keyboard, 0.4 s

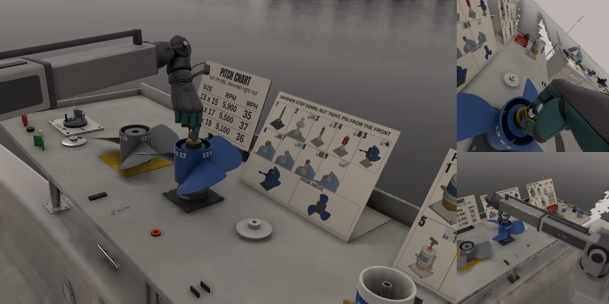R -80 450 1175, 1 100 0, 37 0 -93, 6, tips 18 29 122, 16 67 123, 7 32 72, -8 28 65, -17 31 56. Base. Camera 1470, 1 39 92, 100 -4 0

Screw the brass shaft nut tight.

> f1 q39 z3 thumb -1 -7 1 index 0 7 1
